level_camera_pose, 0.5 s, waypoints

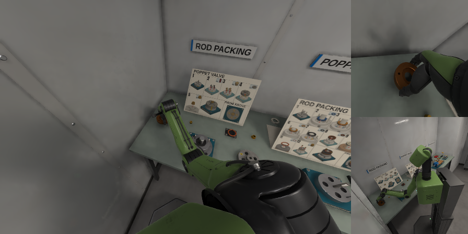R -86 607 522, 0 100 0, -36 0 93, 89, tips 17 1 125, 22 105 124, 4 105 125, -23 93 123. Base. Head -26 49. Camera 641, 0 75 66, 100 0 0
R479652381500600500464500593089t500500500i500500500m500500500r500500500 B500500500 E500500

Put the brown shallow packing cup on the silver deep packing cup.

R479619380500600500464500593074t500534497i499485503m501488501r503491500
